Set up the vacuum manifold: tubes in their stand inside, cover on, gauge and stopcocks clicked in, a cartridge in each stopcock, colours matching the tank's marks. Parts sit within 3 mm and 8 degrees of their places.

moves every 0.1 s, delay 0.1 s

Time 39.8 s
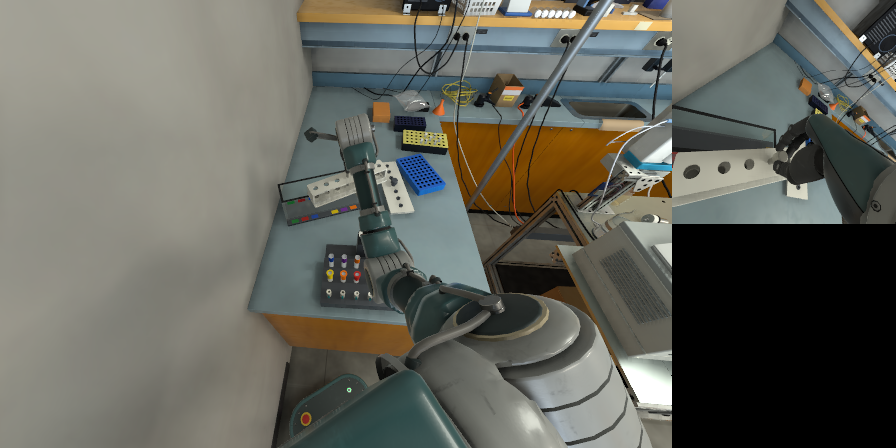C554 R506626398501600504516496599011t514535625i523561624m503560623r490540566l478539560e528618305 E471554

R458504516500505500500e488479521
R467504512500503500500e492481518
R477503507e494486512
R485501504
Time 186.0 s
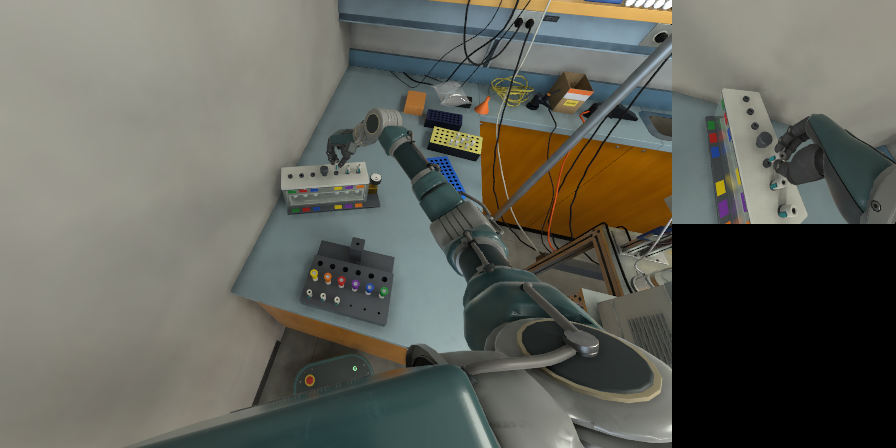C559 R504641394490599502423491563006t515536625i524559625m506555625r490543558l478541552e563603306 E487558

R499506498500500500500
R499506498
R499505498
hold
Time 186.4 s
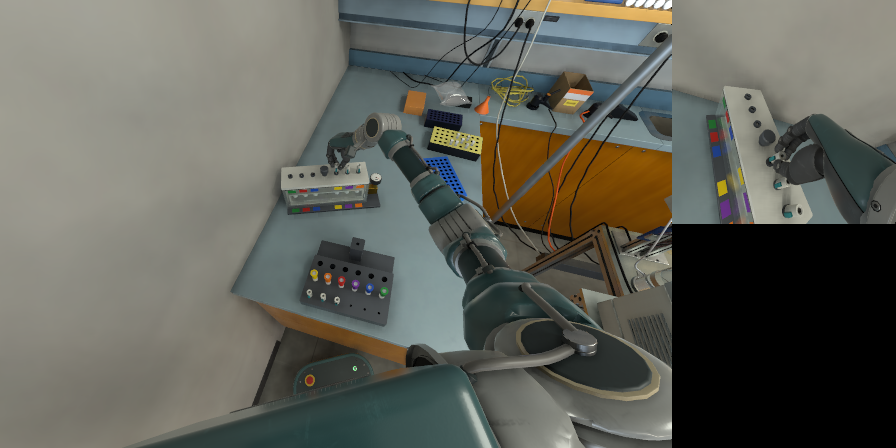C559 R504643394490599502423491563006t515536625i524559625m506555625r490543558l478541552e563604305 E487558

hold
hold
R500499499500495500500
R500499499500489500500
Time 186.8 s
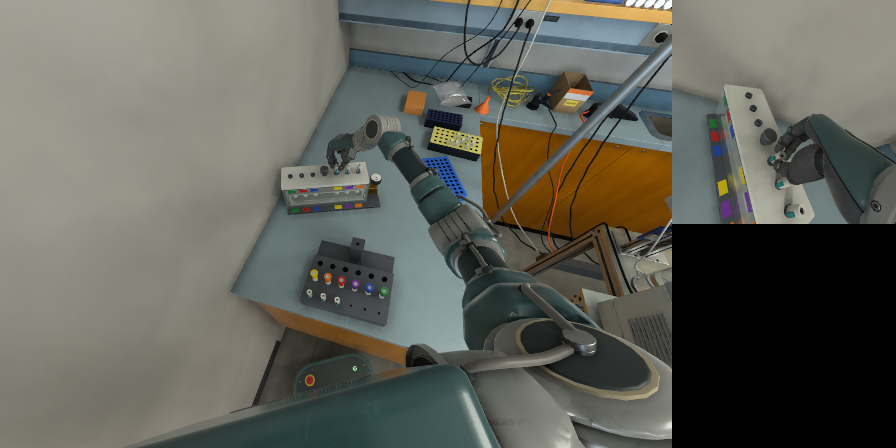C559 R504644394490599502423491563006t515536625i524559625m506555625r490543558l478541552e563604305 E487558

R499499499500486500500
R499500499500485500500
R499499499500485500500
R499499498501485500500
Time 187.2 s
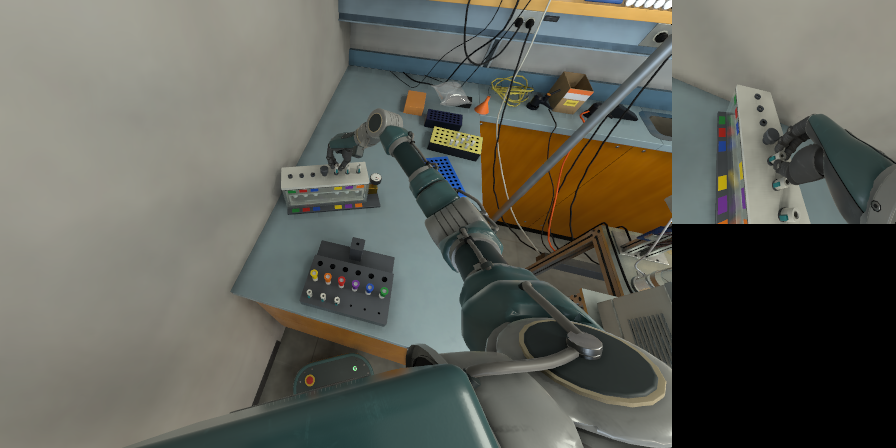C559 R504644394489599500412490546006t515536625i524559625m506555625r490543558l478541552e559600309 E487558

R499499498501485499500
R499499498500486499500
hold
R500499498500497500500
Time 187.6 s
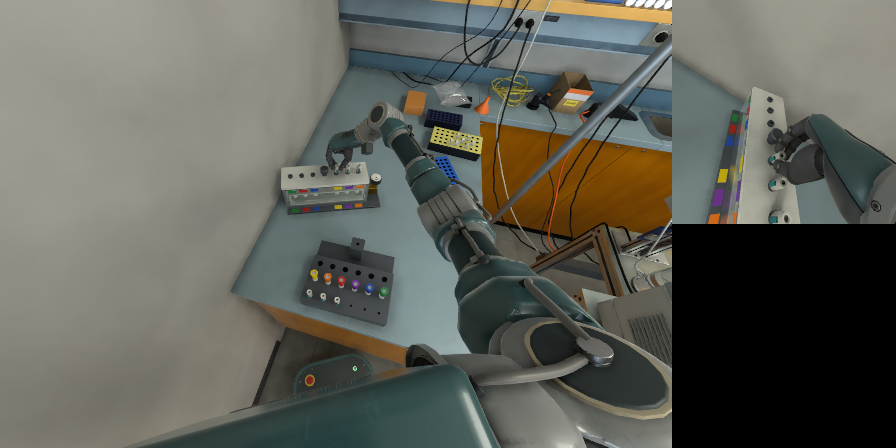C559 R504644394490599498405491529006t515536625i524559625m506555625r490543558l478541552e555596313 E487558

hold
hold
R499504498i499496499
R499507498t499508497r500500499l500500499
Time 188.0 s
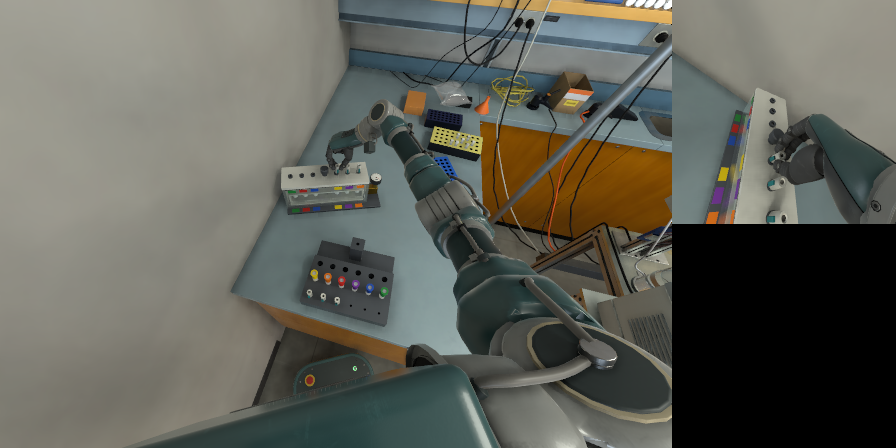C559 R504644394490599498404490526006t515536625i524559625m506555625r490543558l478541552e555596313 E487558

R499506498t499509497i499495498m500496498
hold
Rt500508497i499494498m500495498r499501499
Rt501509497
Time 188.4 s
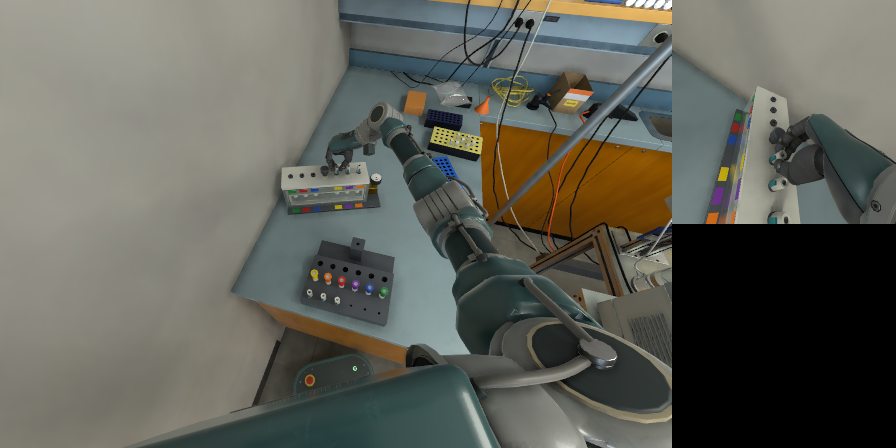C559 R504646394489599498404490526005t514537624i524559625m506555625r490542557l478541552e554596313 E487558

hold
hold
R499499497i499493498
R499497497
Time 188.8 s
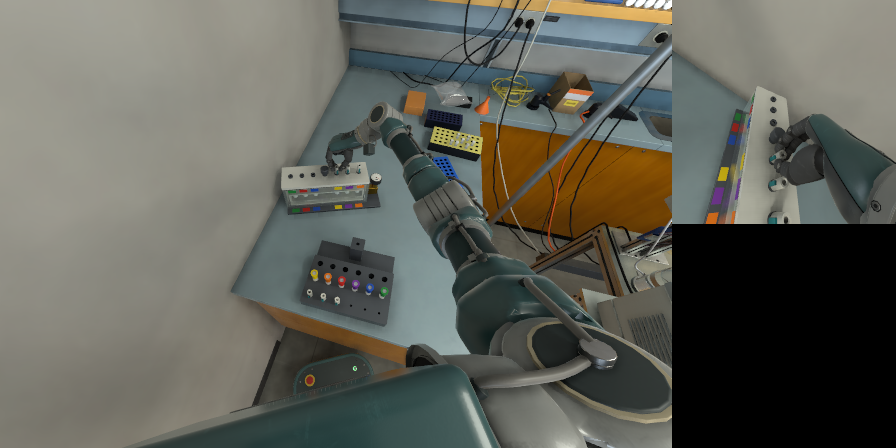C559 R504646394489599498404490526004t514537624i524559625m506555625r489543556l478541551e554596313 E487558

R499497498
R499497498t500506499i499495499m500497499
hold
Rt500507498i499495498
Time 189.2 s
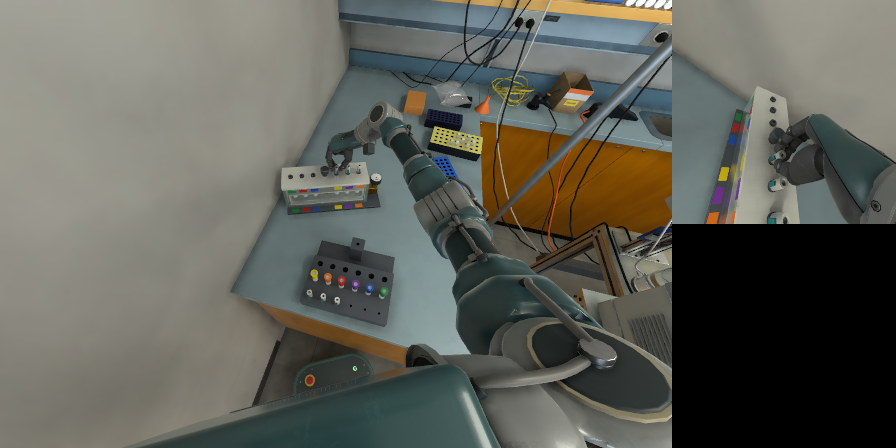C559 R504645394490599498404491526005t514537624i524559626m506554625r489543556l478541551e554596313 E487558

Rt500506498i499497499r500499501
Rt500505498i499498499m500498499l501500501
Rt500504499i499499500r500499502l501499502
R499500498t500503499m500499499r500499503l501499503
R499501498t500504499i499496499
R499501498i500497499
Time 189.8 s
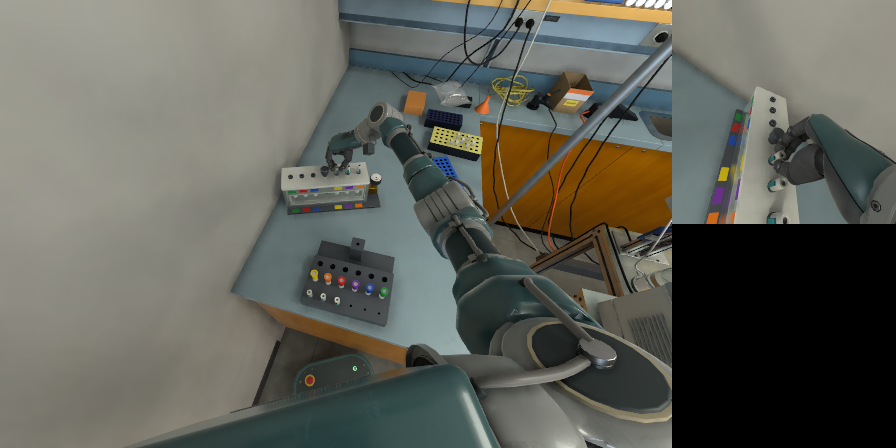C559 R504645394490599498404490526006t514536624i524559626m506555625r490541560l479540554e554596313 E487558

Ri500496499r500500501
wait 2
Rt500502499i499498499m500499500
Rt500501500i500501500m500500501
Rt500499500m500501500
Rt500498500i500502500m500502500
Rt500497500i500503500m500503500
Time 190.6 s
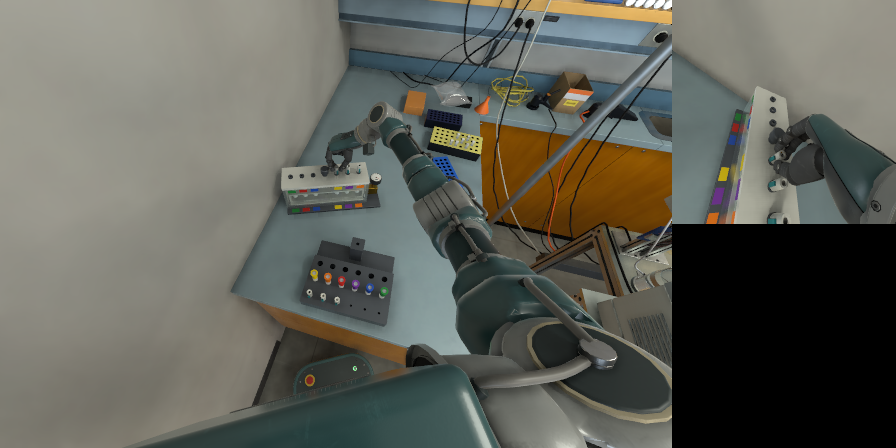C559 R504646394490599498404490526008t514535624i524560626m506556625r490542561l479540555e554596313 E487558

Rt500497500i500503500m500504500
Rt500497500i500503500m500505500
Ri500501500m500504500r500500501l500500501
Rm500503500r500500502l500500502
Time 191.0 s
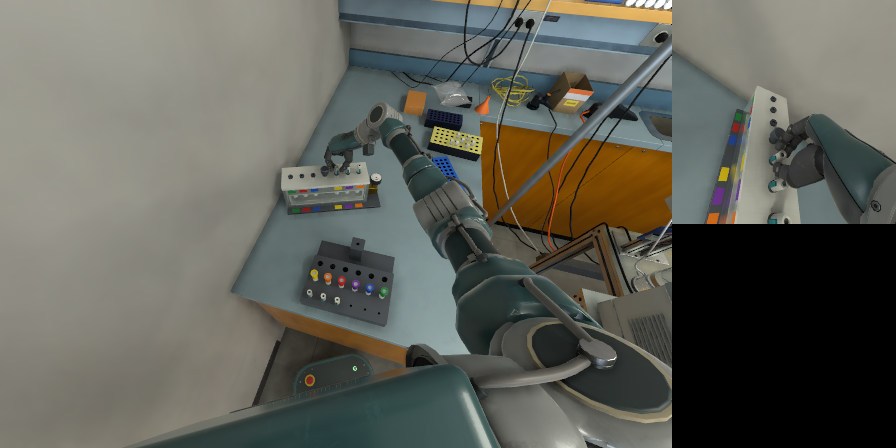C559 R504646394490599498404491526015t514532624i524563626m506560625r490542561l479540555e554596313 E487558

hold
R499493497t501500500r500500502l500500502
R499483495r500500502
R500480485500502500500r500500502l500500502
R500486468500504499500i499499500
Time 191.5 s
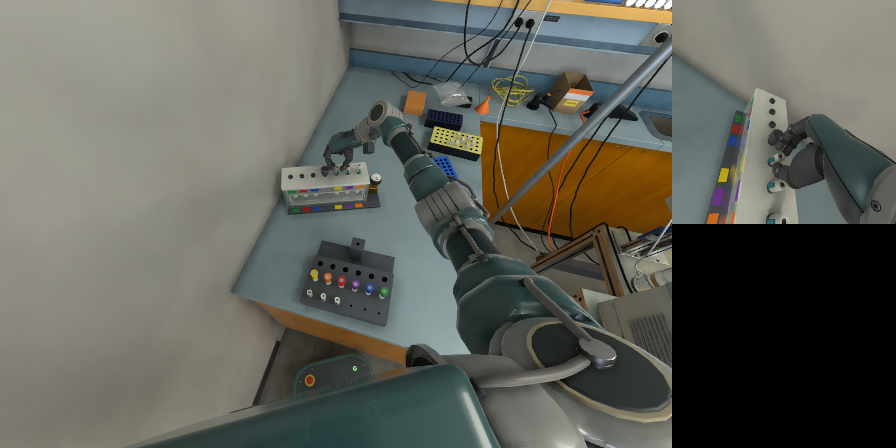C559 R504642393490599498404490527017t515531624i524563626m506562625r490541564l478540558e557597311 E487558

R500495453500506499500r500499501
R499501445500507500500r500499501l501499501
R498505441500508500500e539521462
R498508441501509499500r500499501e537517461
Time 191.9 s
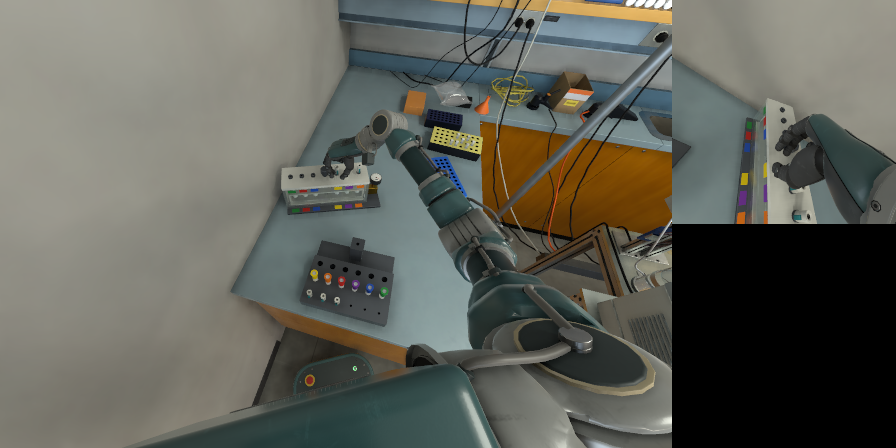C559 R504640378491600500406492534016t515531624i523562626m506562625r490541565l478540559e569606301 E487558

R498509441501510499500
R498510441500511499500
R498511441500511499500
R498512442500511499500
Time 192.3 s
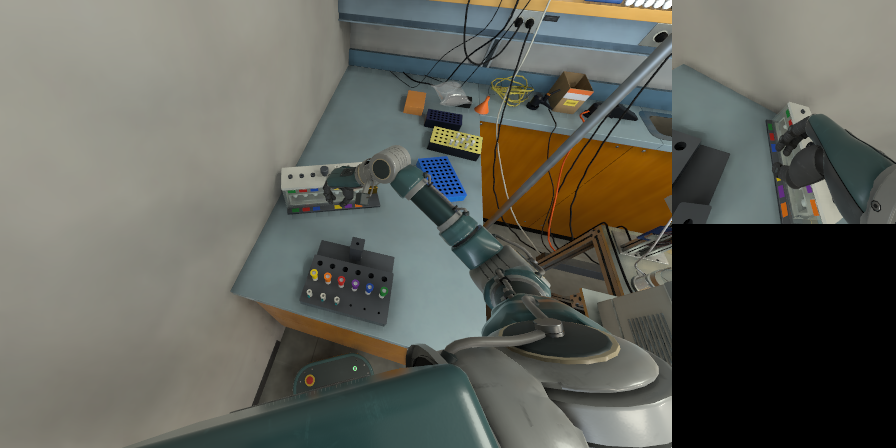C559 R504644354493600502412493547016t515531624i523562626m506562625r490540566l479539560e583612285 E487558

R498512442500512499500
R498513443500512498500
R498514443500511498500
R498514443500510498500e503512449
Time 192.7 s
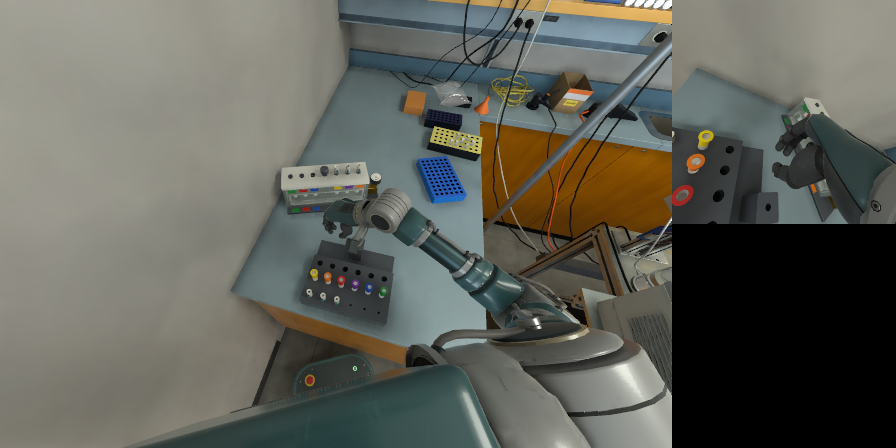C559 R503650329496600504422494562016t515531624i523562626m506562625r490540566l479539560e591618263 E487558

R498514443501510499500e501511445
R498515443501509499500
R499515446501507498500
R499513455500506498500
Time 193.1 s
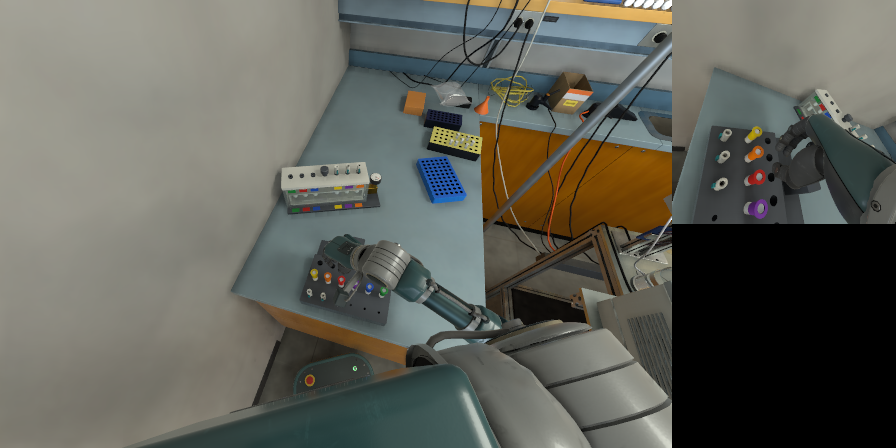C559 R503656306498600506431494572016t515531624i523562626m506562625r490540566l479539560e591621241 E487558

R499510466500504499500
R498507478
R499504489
R499502496
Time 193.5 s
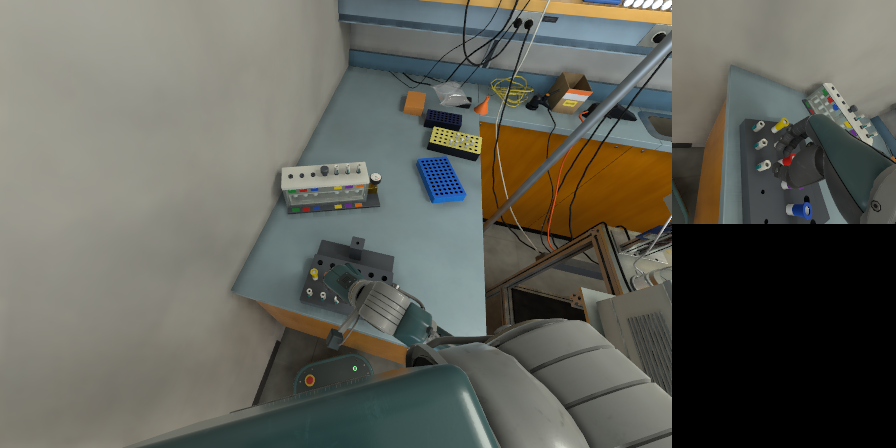C558 R503660294499600507434494575016t515531624i523562626m506562625r490540566l479539560e590620231 E487558

R499501498
hold
hold
hold
hold
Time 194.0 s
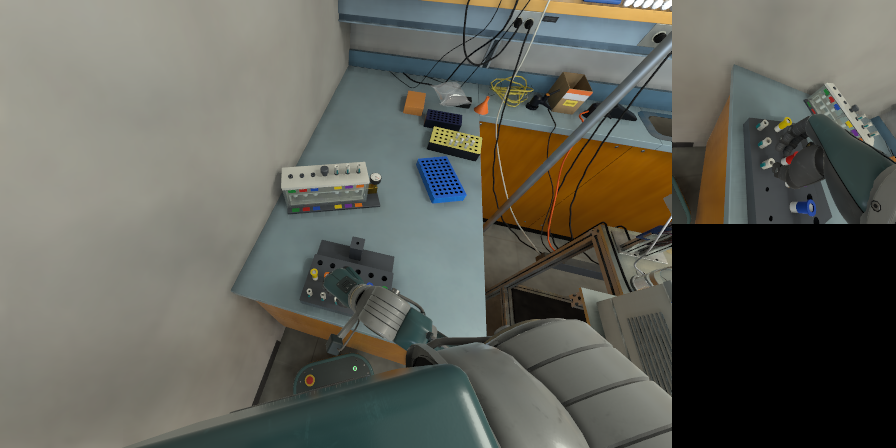C559 R503660293499600506434495575016t515531624i523562626m506562625r490540566l479539560e590620230 E487558

hold
R499501501
hold
R499501501
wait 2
R499507500t500499500i500501500m500501500
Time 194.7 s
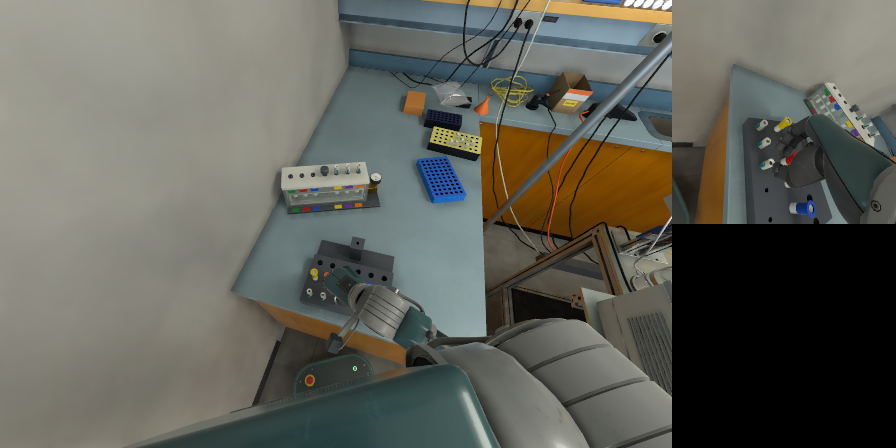C559 R503660293499600506434495575016t515531624i523562626m506562625r490540566l479539560e590620230 E487558

R500515500t500497500i500503500m500503500
R500520500
R499519499
R499515499
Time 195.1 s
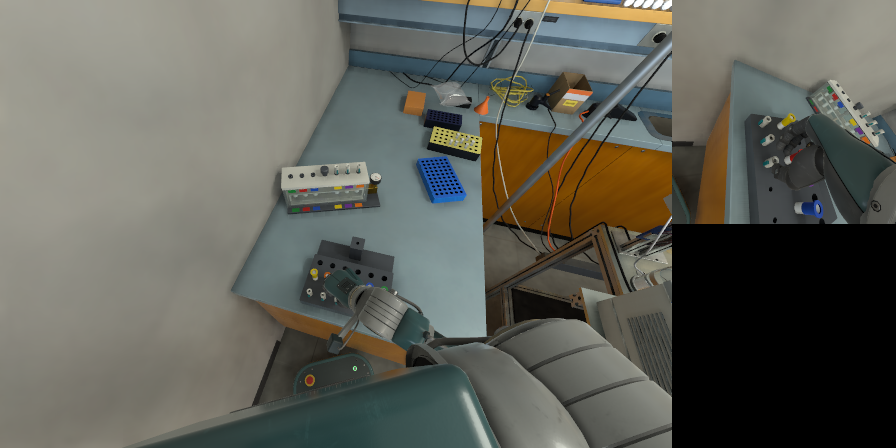C559 R503666294499600506434495575021t515529624i523565626m506565625r490540566l479539560e590620229 E487558

R499509499
R499504500
hold
hold
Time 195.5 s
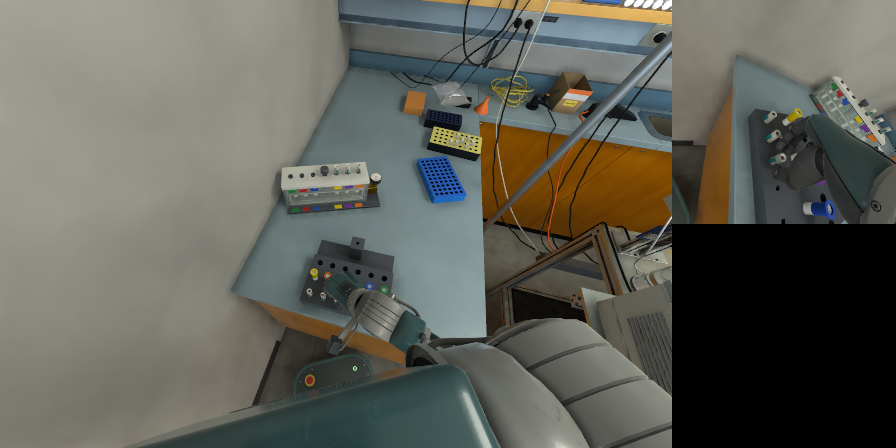C559 R503669294499600506434495575022t515528624i523565626m506565625r490540566l479539560e589620229 E487558

hold
Rt500506500i500494500m500495500
hold
Ri500493500m500495500
Rt500505500i500495499m500495500
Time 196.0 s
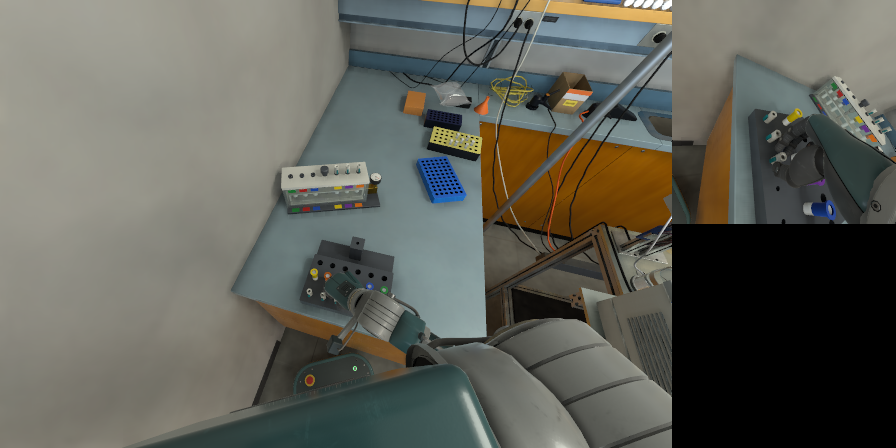C559 R503670294499600506434495575011t515534624i523559626m506561625r490540566l479539560e589620229 E487558

Rt500503499i500497499m500498499
Rt501506498i500497499m500498499r500500497l500500498
R499494500t501504498
R499483501t501505499i500496499m500498499r500500497l500500497
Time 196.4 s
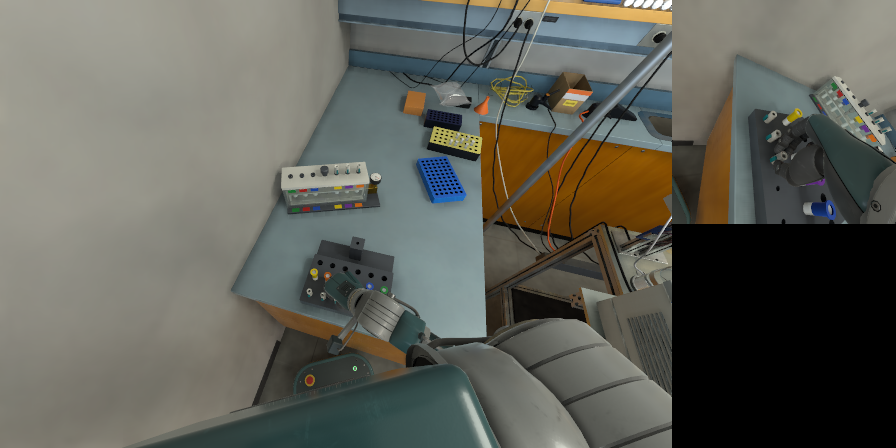C559 R503669294499600506434495575007t515536624i524558625m506558625r490540564l479539558e589620229 E487558

R498472508500499500500t500504499i499496499r500500497
R495464521500497500500l501501498
R492463535500496500500t500505499r500501498l501501498
R490467545499495500500m500498500r500501498
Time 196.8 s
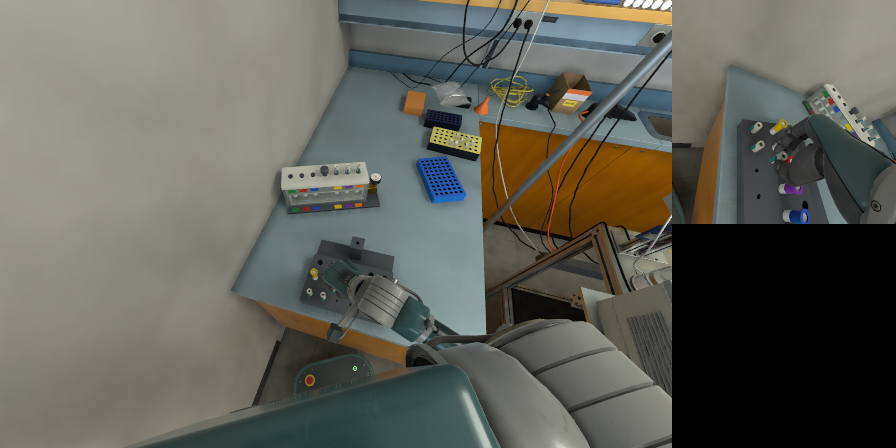C558 R502656302499600507432494573007t515536624i524557625m506558624r490540561l479540555e589622240 E487558

R490474550499494500500l500501498
R489479552500494500500t501506499r500501498
R489482553500494500500t501506498
R488484553500493501500t501507498i499496499m500497499r500501499l500500499
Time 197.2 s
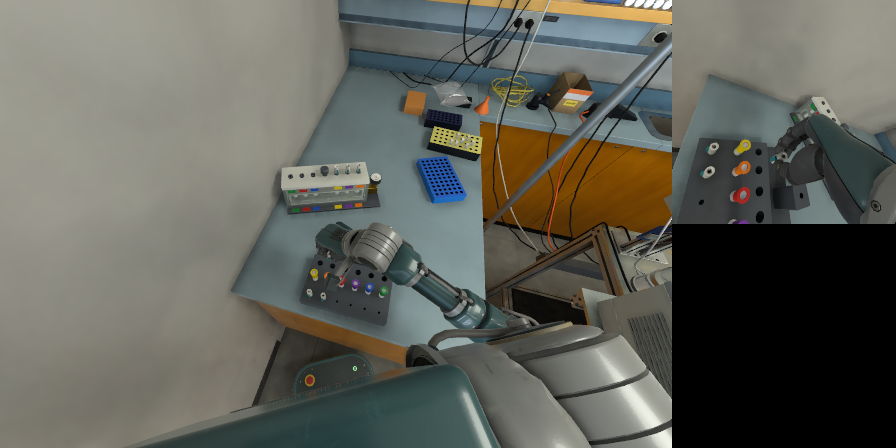C559 R498647319499600505427495568006t515536624i524557626m506558625r490541559l479541553e585623257 E487558

R488485554500493501500i499495499r500501499
R489487554500493501500
R489489555501493501500
R489491555501493501500
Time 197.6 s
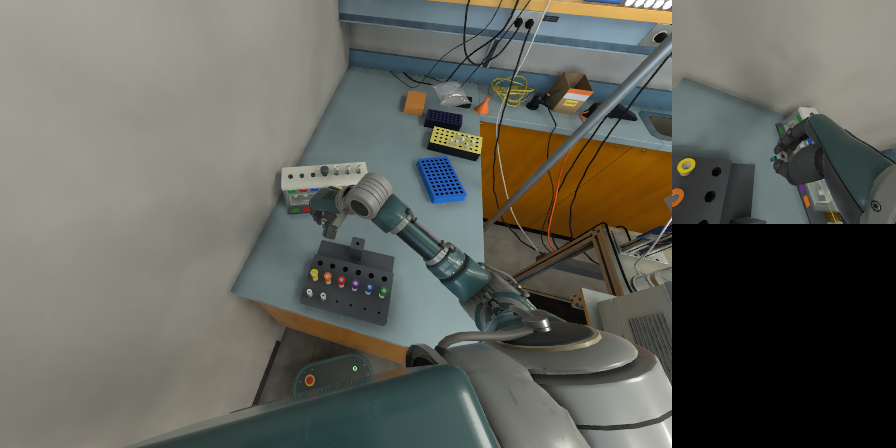C559 R494642342497600504420495560006t515536624i523556626m507557625r490542558l478541553e578620277 E487558

R488492554501493500500
R488492554500494500500
R488493555500494500500
R489494555501494501500
